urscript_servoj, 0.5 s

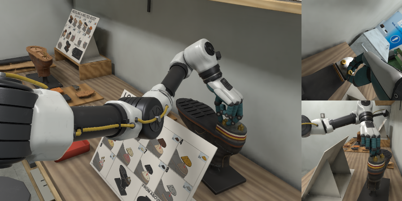R joints 58 28 44 -23 -107 87, 492 -597 237, 0 0 -100, -48 -88 0, 12, tips 15 33 124, 24 59 125, 6 60 125, -10 40 65, -21 39 59. Torso joints 405. Base. Camera -267 -396 658, 90 4 -44, 7 -100 4
servoj([1.0200, 0.4966, 0.7743, -0.4086, -1.8619, 1.5180])
rq_move(224)
set_thumb([0.015, 0.033, 0.124])
set_index([0.024, 0.059, 0.125])
set_middle([0.006, 0.060, 0.125])
set_ring([-0.010, 0.040, 0.065])
set_little([-0.021, 0.039, 0.059])
set_torso([0.405])
set_base([0.000, 0.000, 0.0000])

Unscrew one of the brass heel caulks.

servoj([0.6644, 0.6762, 1.3396, 0.0099, -1.7027, 0.9517])
rq_move(255)
set_thumb([0.016, 0.045, 0.120])
set_index([0.023, 0.053, 0.123])
set_middle([0.006, 0.056, 0.123])
set_ring([-0.010, 0.040, 0.060])
set_little([-0.020, 0.039, 0.054])
set_base([0.000, 0.000, -0.0002])
